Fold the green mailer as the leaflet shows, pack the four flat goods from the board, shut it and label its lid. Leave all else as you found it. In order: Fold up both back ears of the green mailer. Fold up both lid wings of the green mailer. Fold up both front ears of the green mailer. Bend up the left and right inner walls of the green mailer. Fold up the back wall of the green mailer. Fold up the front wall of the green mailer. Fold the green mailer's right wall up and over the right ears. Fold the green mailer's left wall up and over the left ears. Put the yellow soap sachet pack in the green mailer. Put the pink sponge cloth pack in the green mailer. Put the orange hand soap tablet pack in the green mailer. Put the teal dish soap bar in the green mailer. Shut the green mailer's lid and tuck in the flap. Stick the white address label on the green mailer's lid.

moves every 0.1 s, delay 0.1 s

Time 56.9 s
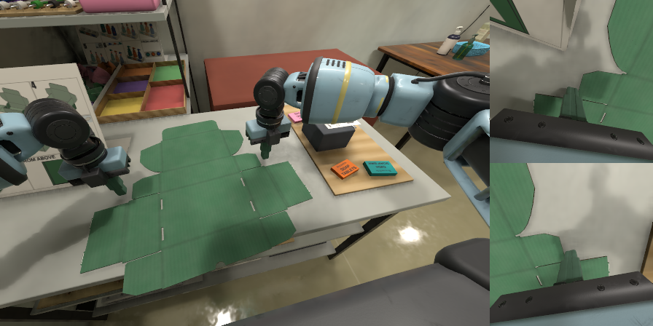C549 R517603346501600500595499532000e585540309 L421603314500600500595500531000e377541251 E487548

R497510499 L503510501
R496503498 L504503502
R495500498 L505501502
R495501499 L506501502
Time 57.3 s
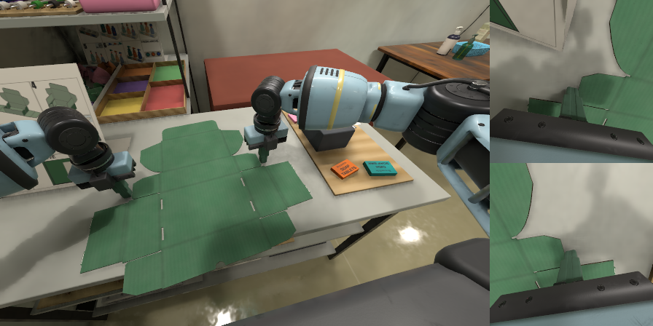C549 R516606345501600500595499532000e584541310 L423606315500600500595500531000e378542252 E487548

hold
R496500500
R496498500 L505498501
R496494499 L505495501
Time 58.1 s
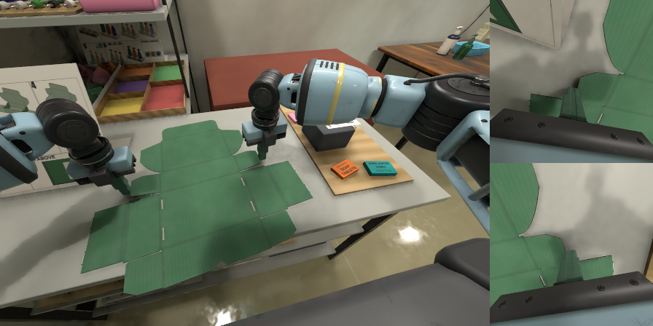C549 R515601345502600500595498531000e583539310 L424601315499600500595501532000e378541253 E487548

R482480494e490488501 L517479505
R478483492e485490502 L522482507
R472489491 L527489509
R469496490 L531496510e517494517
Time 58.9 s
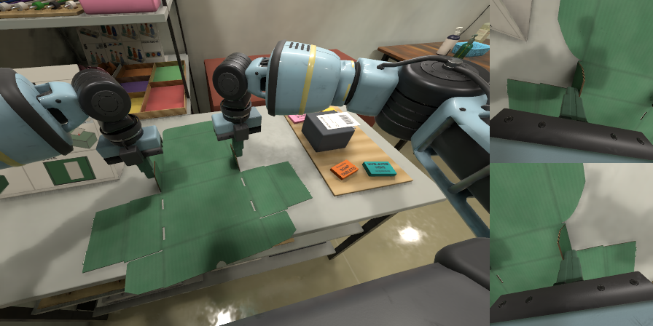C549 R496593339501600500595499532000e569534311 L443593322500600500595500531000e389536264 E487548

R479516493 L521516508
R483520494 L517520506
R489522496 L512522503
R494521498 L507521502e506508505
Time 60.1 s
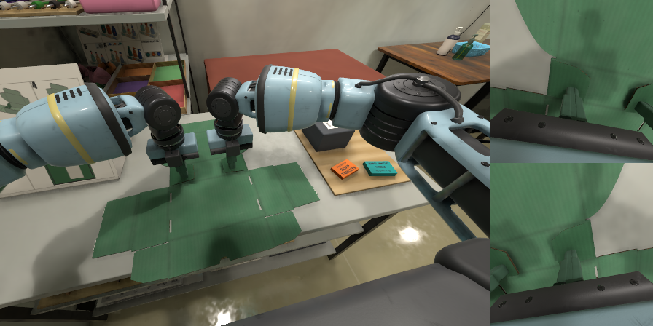C549 R493603338500600500597500524000e564540312 L459603330500600500597500523000e405542275 E487548

R507502502 L506503505
R503498501500501499500 L502498503
R500477503 L498477504
R500455508e497477499 L494455507
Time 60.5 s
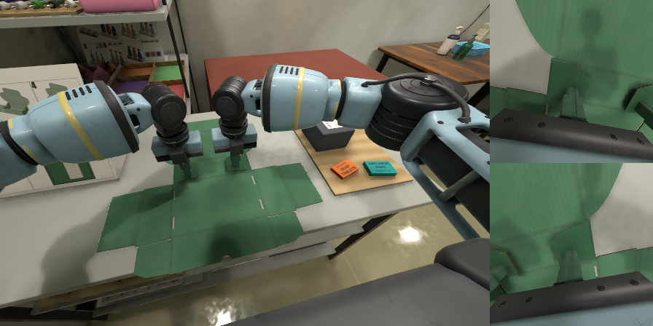C549 R495602339500600500598500521000e567540311 L461602331500600499598501521000e407542276 E487548

R509453519503500501500e503475499 L481454514503501500500
R520467532506500501500e512483498 L467468520506501501500e488481492
R529485544508500502500e517493499 L454485526508500502500
R533499548508500502500e518499499 L450498530509500502500
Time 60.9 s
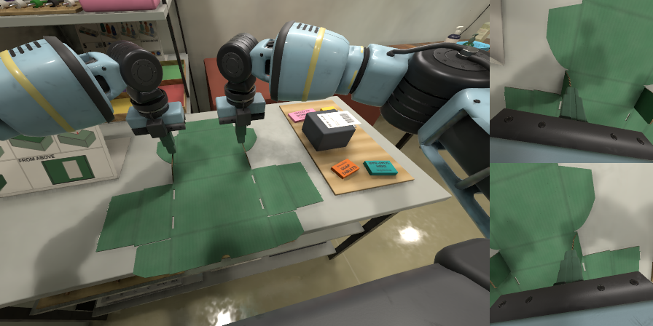C549 R500585349499600506598500521000e569531311 L451585338499600506598500520000e405533275 E487548

R531514546508500501500 L452513529508500502500
R526522542507500501500 L458523528507500501500
R521529538506500501500 L465530526506500501500
R518531534505500501500 L470531523505499502500
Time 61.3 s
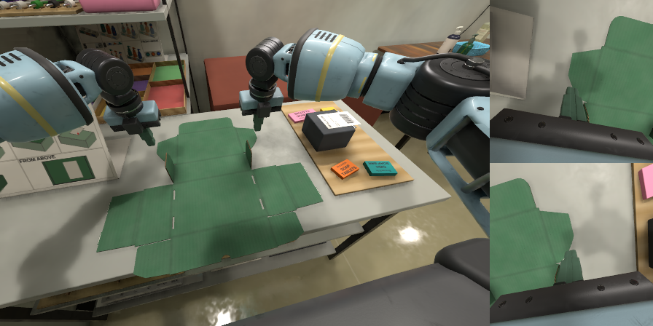C549 R513592368497599516598500521000e575534311 L431592351497599517598499520000e400536272 E487548

R510521520 L482520514
R503508506502500500500
R499500500 L501500500
hold
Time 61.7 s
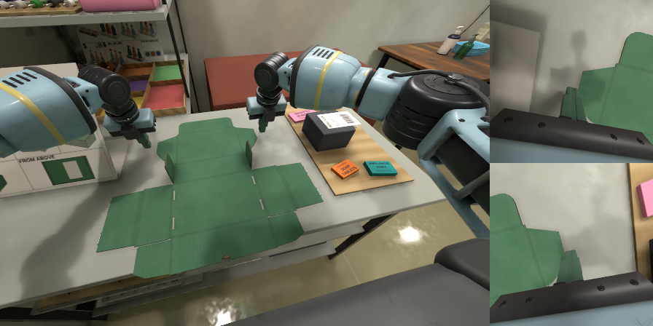C549 R517599376496598520598499521000e575539311 L424598356495598520598500521000e400541273 E487548

hold
hold
hold
L501500500
hold
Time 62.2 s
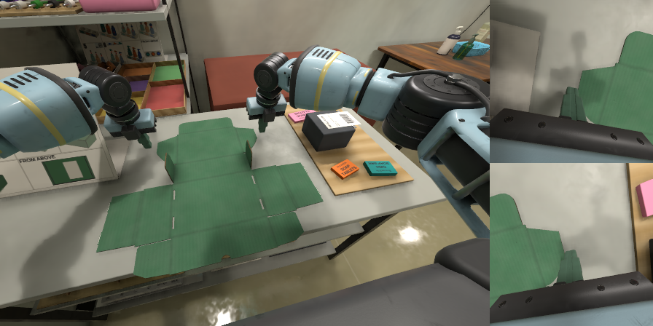C549 R517599376496598520598499521000e574539311 L425599356495598520598500521000e400541273 E487548

hold
hold
R500513502500499501500 L501514500
R499523503500498501500 L503525500500499500500
R498519502 L504520501
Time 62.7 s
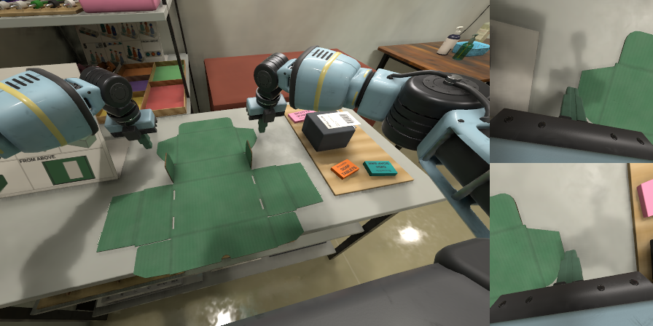C549 R517602376496598520598500521000e574542311 L425603356495598520598500521000e401544273 E487548

R496506500 L504505501
R495500499 L504502501
R495500499 L505502501
R497500500
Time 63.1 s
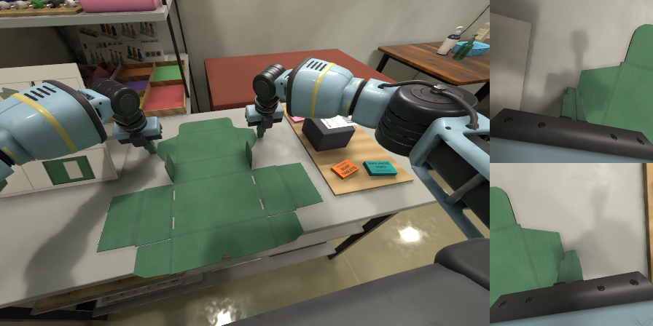C549 R515605376495598520597500522000e573543311 L426605356495598520598501522000e402544273 E487548

R498500501500500500500 L504501501
R498497500 L504499501
R498494500 L504495501
R496491500 L505490501
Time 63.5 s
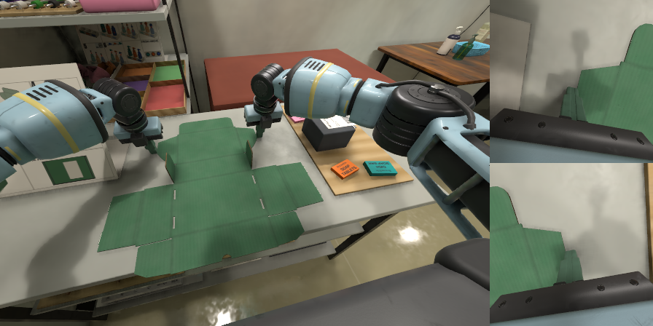C549 R515604376496598520598499522000e572542311 L427605356494598520597501522000e402544274 E487548

R495488499 L506487501
R492484497e496489500 L508484501e502489502
R488480497 L512481502
R483480496 L516480503
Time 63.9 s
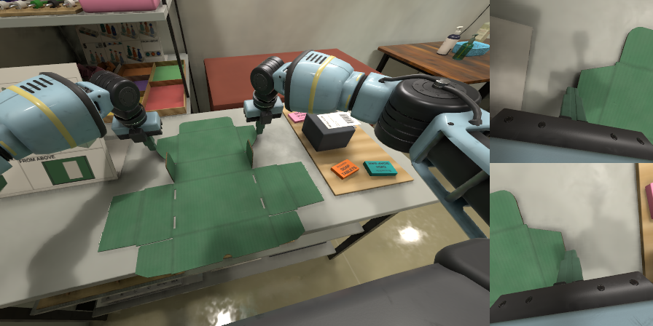C549 R515600376497598520598499522000e572540311 L428600356494598519597501522000e403541274 E487548

R480482495 L520482504
R475488493 L526488505
R471495492 L530494506
R468501492 L534501507500501498500
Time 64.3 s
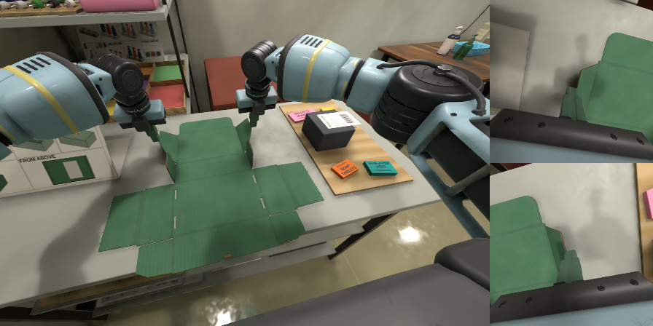C549 R508592375496598521598499522000e567536312 L434592358494598520597502523000e407538276 E487548

R469503494 L531503508
R471505493 L528504507
R474510493e479504497 L525509506
R479516494e481504498 L521515505
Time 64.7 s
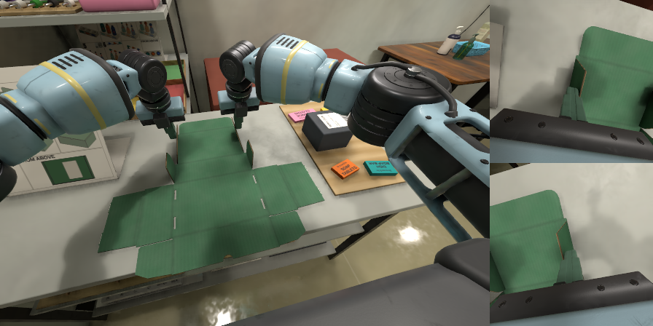C549 R495592372496598520598500522000e557537311 L447593361495598520598500522000e416538280 E487548

R483519496e484508498 L517519504
R489521497 L511521502
R494519498 L506520502e507507501
R498512500 L501512501
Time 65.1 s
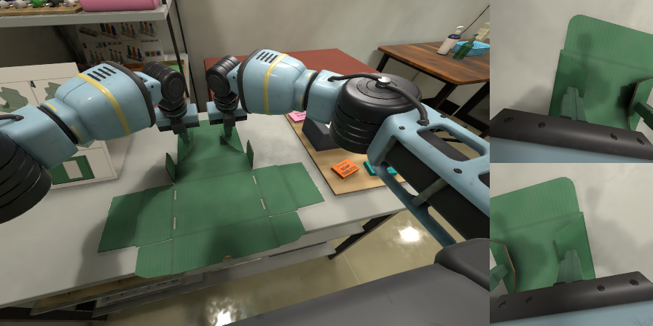C549 R487601369496598520597500522000e549541309 L455601362496598520598500522000e424543282 E487548

hold
L499502500
hold
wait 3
R501497500 L499497499
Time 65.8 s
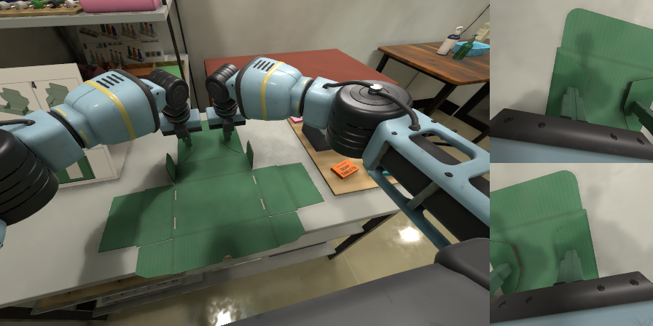C549 R487603370495598520597500522000e549542310 L455603363496598520598500522000e424543282 E487548

R502473497 L500473495
R505449491499500500500 L501448488499500500500
R513453473497500499500 L501452469497500499500e473471490
R522474457494500498500 L500474450494500499500
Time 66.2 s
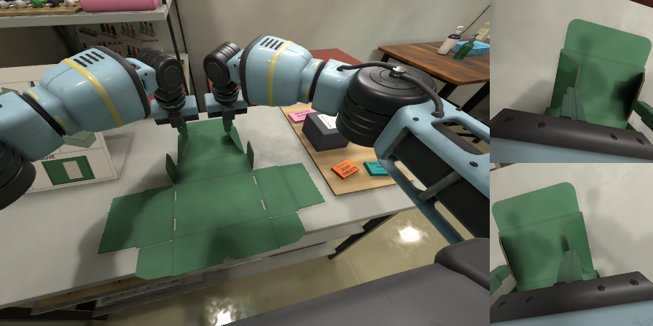C549 R488589366495598519597500522000e552536310 L456589358496598520598500522000e421538281 E487548

R528488447492500498500 L497489439492500499500
R534493441491500498500e551488499 L496495432491500498500
R540498437492500498500e553489496 L492498427492500498500e455498474
R544500438493500498500e554496492 L487500427493500498500e456497470
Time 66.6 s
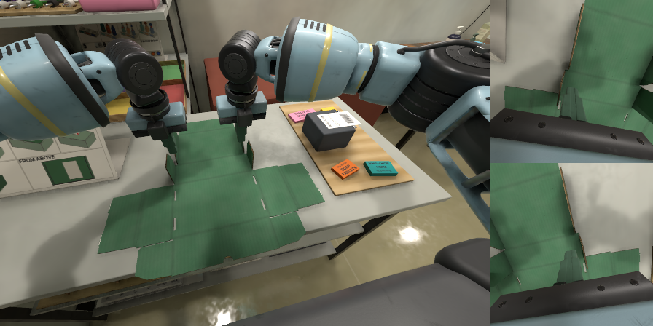C549 R501583343498600509597500522000e572529310 L454584331498600509598500522000e403532273 E487548

R546503441494500499500e554501488 L484502428494500498500e457499466
R548506443494500499500e552501485 L483505429494500499500e460503465
R546511446495500499500 L483510432495500499500e464506464
R542518451 L483519438e468509464
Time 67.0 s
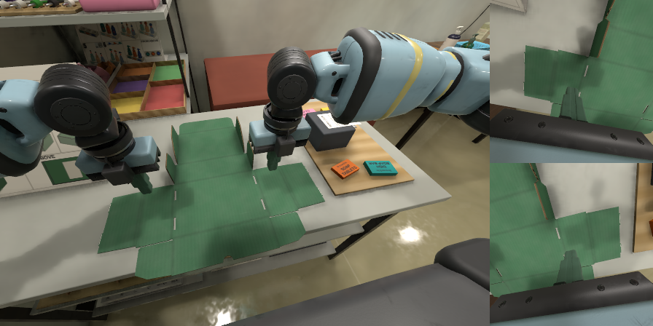C549 R521585318499600502597500523000e595529305 L447585301500600503598500522000e384532259 E487548

R539526456497500499500 L484527443
R536531460 L485530448498500500500
R528526470 L489525461
R513513485 L495513482
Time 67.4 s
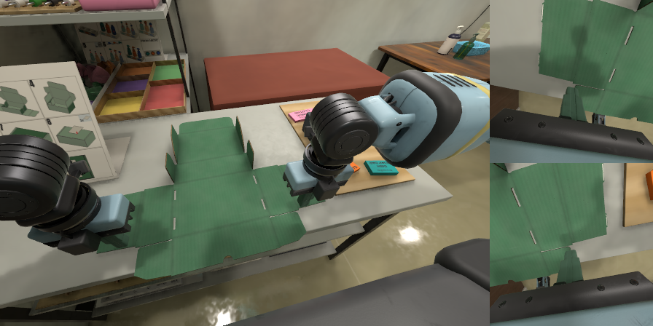C549 R537595299500600500597500523000e613534297 L440595277500600501598500522000e372536244 E487548

L498503496
hold
R500500500
hold
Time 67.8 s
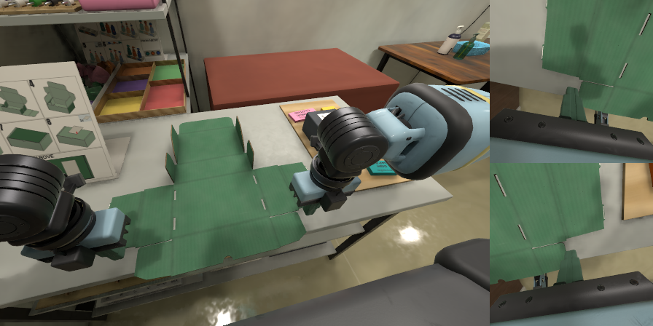C549 R539597297500600499597500523000e616536295 L440597275500600500598500522000e370538241 E487548

R501501500 L501501500
R500508500 L502508500
R500515499 L503515499500499500500
R500518499 L504518499
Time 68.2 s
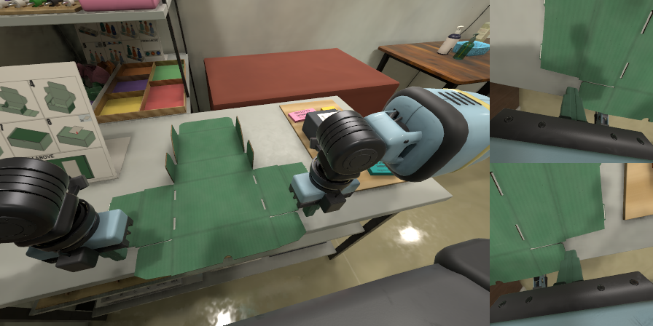C549 R539599297500600499597500523000e616536295 L440599275500600500598500522000e370539241 E487548

R500517499 L505517499
R499510499e498501501 L504510500
R496503499 L504504501
R495500499 L505501501
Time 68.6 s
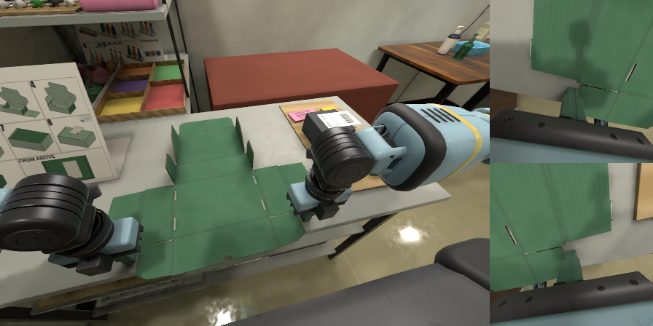C549 R538606297500600499597500523000e615540296 L442606275500600500597500522000e371543243 E487548

R496501499 L505501501
R496500499 L505501501
hold
R496497499 L505498501
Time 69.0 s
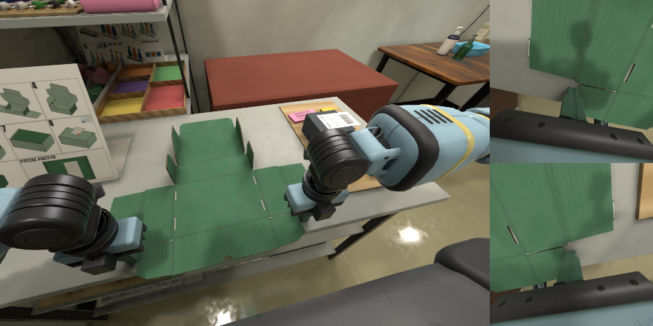C549 R538606297501600500597499522000e614540297 L442606275499600500597501523000e372543245 E487548

R496494499 L505495501
R495490499 L506490501
R493486498 L507487501
R490482498 L510483502
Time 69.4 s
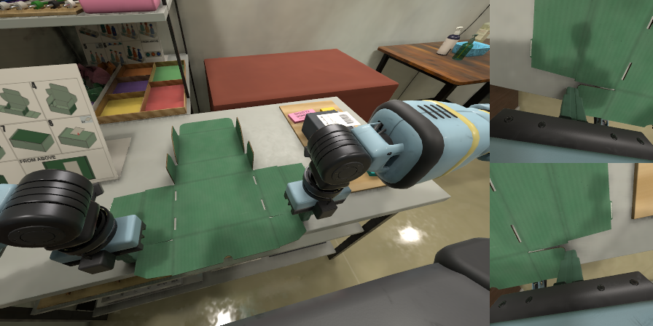C549 R537602297502600500597498522000e613538297 L443603275498600500597502523000e373542246 E487548

R487480497 L513480503
R483481496 L518480504
R479484495 L522483505
R473489494 L528489507e517490522
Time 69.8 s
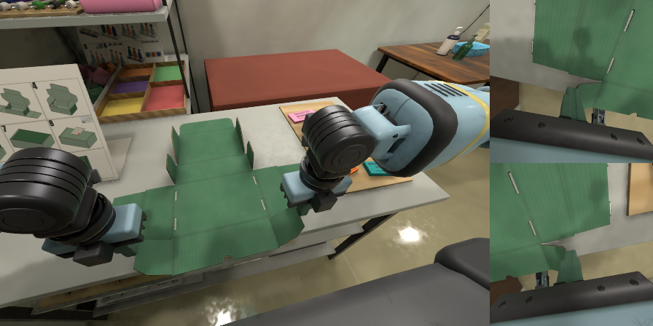C549 R533594296502600500597498522000e610535299 L447595276498600500597502523000e375538249 E487548

R469495493e470492515 L532496508
R468499493 L532499508
R469500493 L531499507
R471505493 L529504507
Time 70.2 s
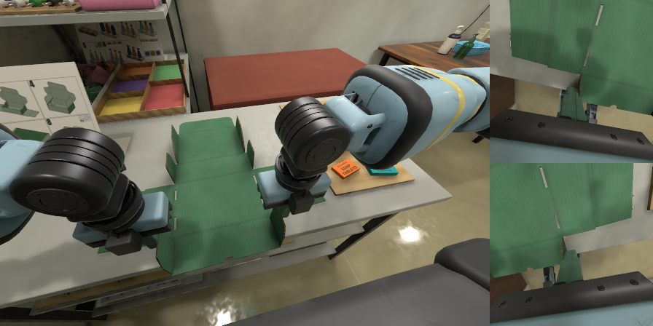C549 R520591293501600499597499523000e598531304 L460591279500600500597500522000e384534259 E487548

R473511494 L526511506
R477517494 L522517505
R482519496 L517519504
R491512497 L509512502
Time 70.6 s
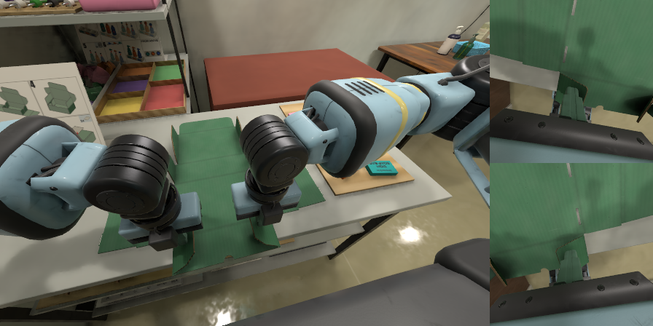C549 R509598290501600499597500523000e583534309 L471598281500600500597500523000e395538269 E487548

R497504499 L503504501e504499502
hold
hold
hold
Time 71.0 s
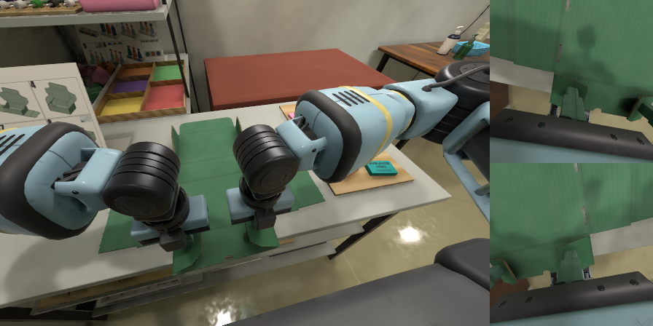C549 R508599290500600499597500523000e582535310 L472599282500600500597500522000e396538270 E487548

hold
L499500500
hold
hold
L500500500
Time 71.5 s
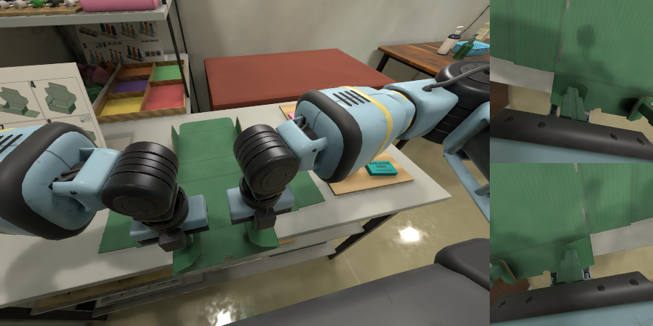C549 R508599290500600499597500523000e582535310 L472599282500600500597500522000e396538269 E487548

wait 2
R499509500 L502509500
R497517499 L503517500
R497513499 L502514500
R497505500 L499505500
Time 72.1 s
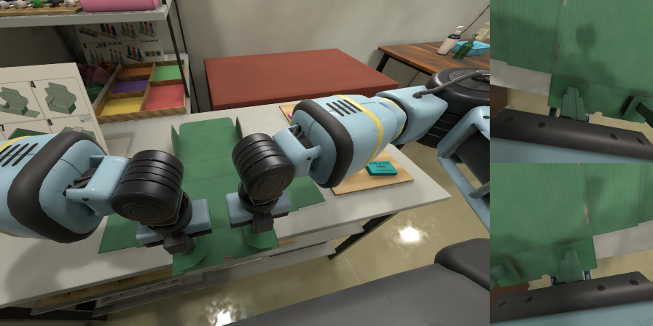C549 R507603290500600499597500523000e581537310 L473603282500600500597500522000e396540270 E487548

R497502500
R496502500 L498502500
R496502499 L497502500
R496502499
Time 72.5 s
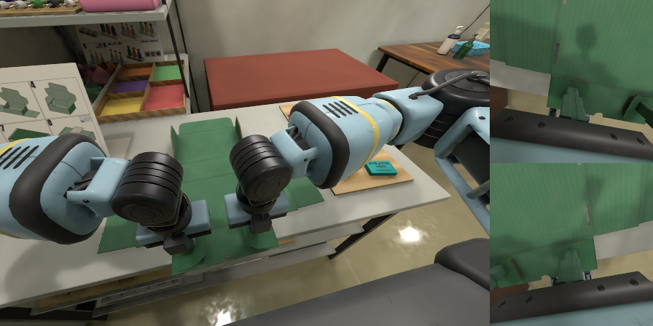C549 R507603290501600500597500523000e580538310 L472603282500600500597500522000e396541270 E487548

R496502499 L498502500
L498502500
L498502500
R497498500 L498498500
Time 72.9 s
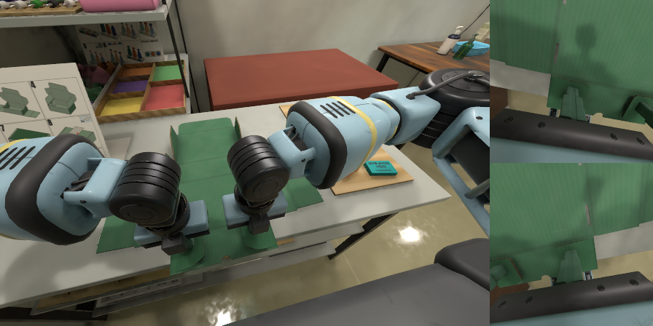C549 R506603290501600500597500523000e579538310 L472603282500600500597500522000e395541269 E487548

R498477504e500483498 L498478503
R501456509 L495457507
R513455517 L483455509
R525469524 L468468510
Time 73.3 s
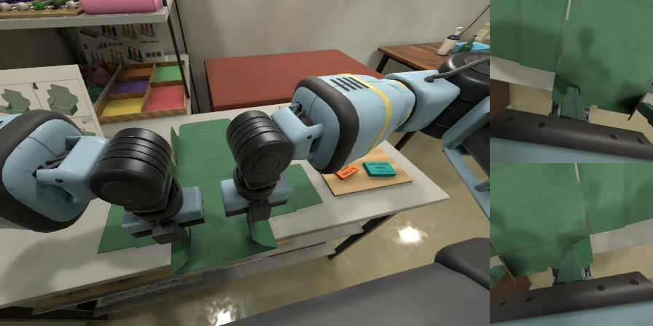C549 R506592292500600500597500523000e581533310 L470592284500600500597500522000e394536269 E487548

R536484532 L455483513
R542495536 L447495513
R544501537 L445500513
R544502537e538505483 L444502513
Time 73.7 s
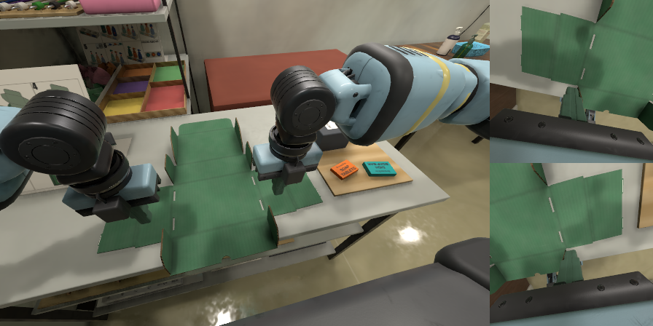C549 R522586306500600499597500523000e598531305 L450586289501600500597499522000e382534257 E487548

R541507536e531505484 L446507514
R536512535e524507487 L450513515e483505474
R533517535 L454518516
R531519534 L458520517
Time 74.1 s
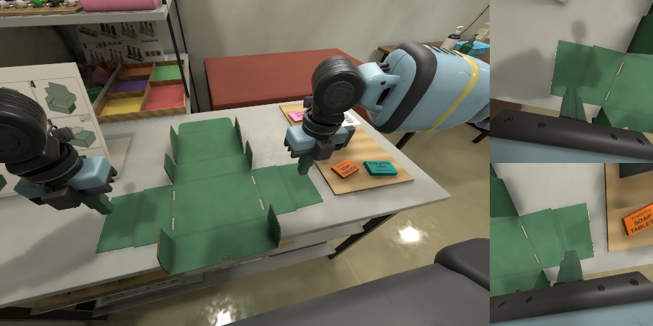C549 R541590323500600499597500523000e614534296 L425590296501600500597499522000e370536241 E487548

R529522533 L459523516
R526521530 L462522515
R516513519 L476514509
R506504507
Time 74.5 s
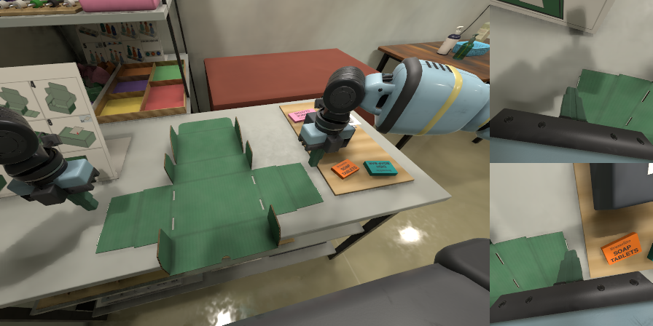C549 R552598335500600499597500523000e617538294 L410598302501600500597500522000e368541237 E487548

hold
hold
hold
L500500501
R500504500 L500504501
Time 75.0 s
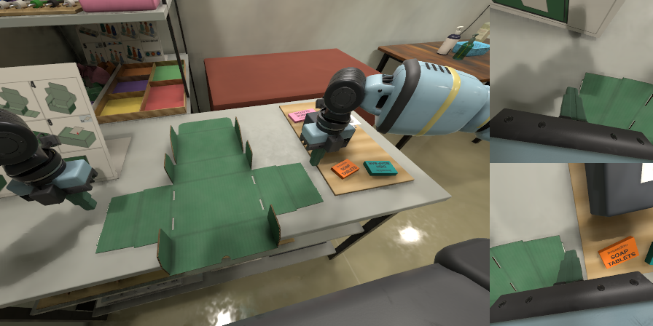C549 R552598335500600499597500523000e617538294 L410598302500600500597500522000e368541237 E487548

R501512502 L501511502
R502518503 L502516502
R502519503 L501518502
R500514501e497502502 L502513502
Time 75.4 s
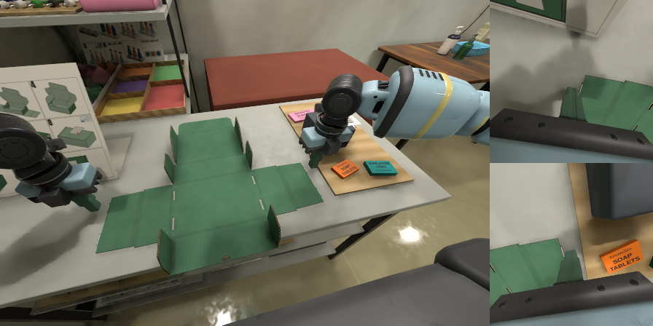C549 R553603336500600499597500522000e617541294 L410603303500600500597500522000e369543238 E487548

R498506500 L503506502
R496501500 L504501501
R496501499 L505501501
R495501499 L505501502
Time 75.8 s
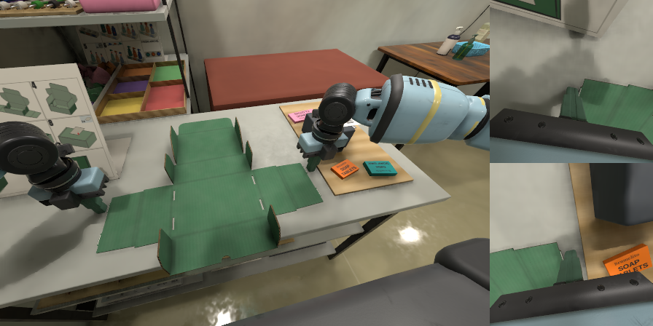C549 R552606337500600499597500522000e616541295 L411606304500600500597500522000e369544239 E487548

R495501499 L504501501
R496501499 L503501501
R497501499 L503501501
R497498499 L503499501
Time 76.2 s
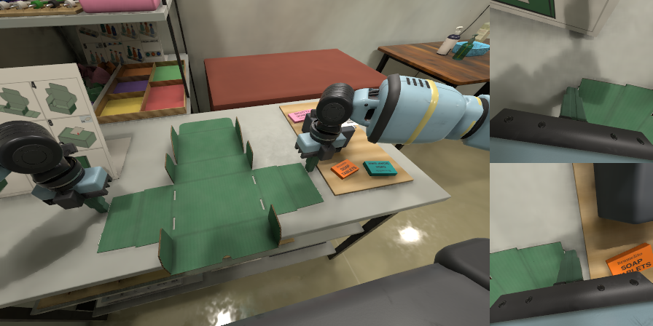C549 R551606336501600500597499522000e615541296 L412606304500600500597500523000e370544240 E487548

R497494499 L503494501
R496488499500499502500 L504488501500500498500
R494483498499500505500 L506483501501500495500e498492497
R491480498498500507500 L508480502502501492500e498491496
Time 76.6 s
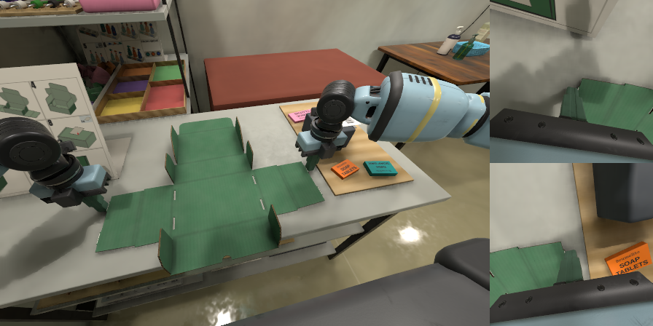C549 R551603336501600500597499523000e616540295 L412603304500600500597500523000e370543240 E487548

R489480497498499508500 L511478503502501492500
R486480497499499508500 L513479503502500493500
R485483496498500507500 L515483503502500493500
R492493498499500503500 L508494502501500497500
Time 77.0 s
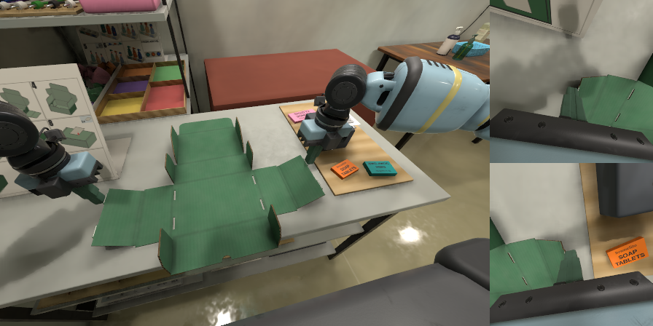C549 R547594336490599498597510522000e617538294 L416594305510599502597490523000e369540239 E487548

R509511502501500497500 L492512498499500503500
R518525505502500493500 L483525496498501507500
R517530504502499492500 L483530496498501508500
R511525502501499493500e499504501 L489525497499500507500
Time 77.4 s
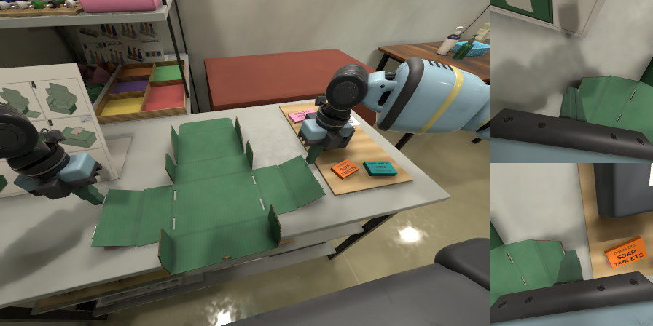C549 R550598336494600498597506522000e617539294 L413598304506600501597494522000e369541238 E487548

R504516500 L495516498
R500507500 L499507499
R500503500
hold
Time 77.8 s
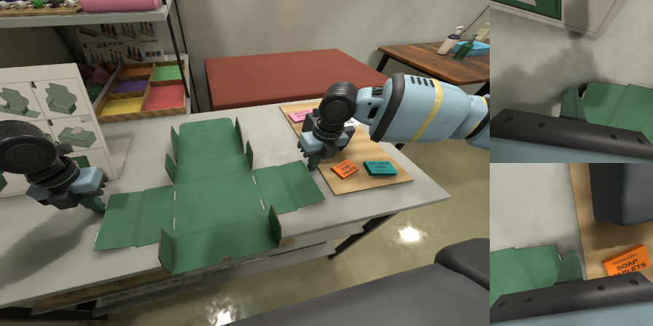C549 R552606337500600499597500523000e616541295 L411605303500600500597500522000e369544238 E487548

hold
R496500499 L506500502
R492499499500500501500 L511499503500500499500
R492491498499500506500 L511491503501500494500
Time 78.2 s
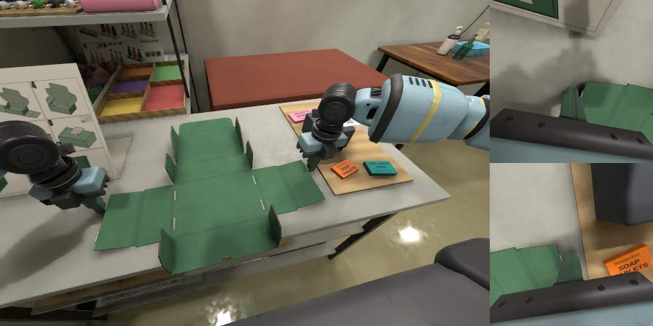C549 R551606336500600499597500523000e616541295 L412605304500600500597500522000e369544239 E487548

R492481498498501511500 L509481503502500489500
R488473497497500514500 L512473503504500486500e495492490
R485469496496500515500 L515469504504500485500
R480465495497500512500 L519465505503500488500
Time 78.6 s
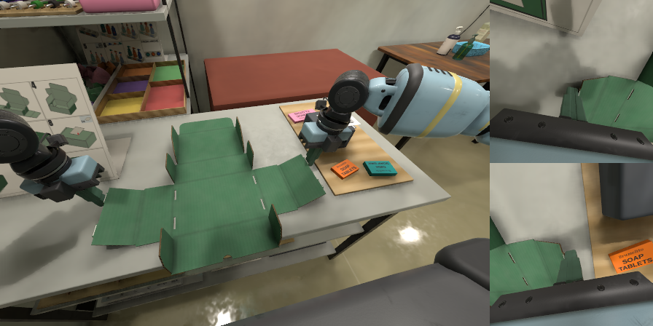C549 R546595335482598495596519522000e619540293 L418595305519598504596481522000e368541236 E487548

R476464494499500507500e493487505 L524464506501500493500
R471466493500500500500 L529466507500500500500
R468469492501500493500 L532469509499500507500
R464473492503500488500 L536473510497500512500e526475539
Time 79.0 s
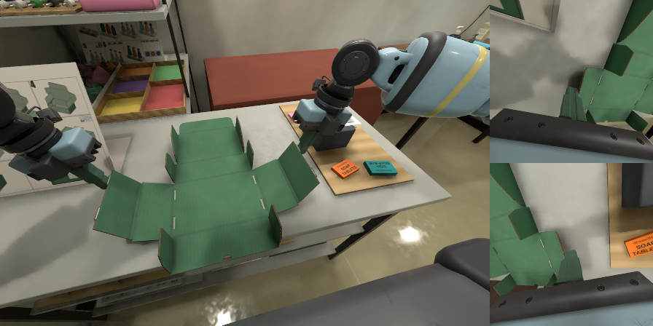C549 R537581333479598495595522522000e616535295 L427581307522597505595478522000e370538240 E487548

R466477492503500486500 L534477509496500514500
R490482497503500488500 L510482502497500512500
R516484503502500491500 L483486496498500509500
R529484506501500495500 L471486493499500505500
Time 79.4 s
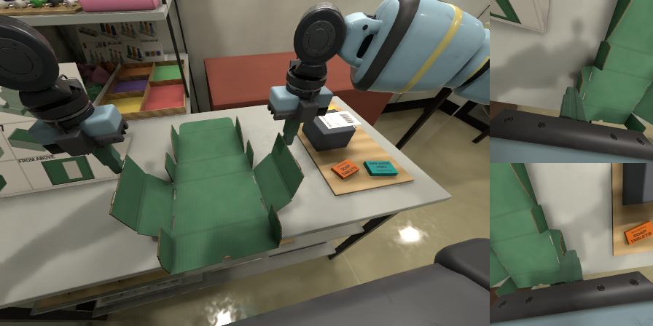C549 R529572331497600499597503522000e601526302 L435572309504600500597496522000e381528254 E487548

R527485503e516492490 L476486493500501503516
R512495483497500501500 L506496495500507501500
R497504460494500503500 L539508498500513500532e515498518
R490510449493501504500 L556514500500516500500e525500529
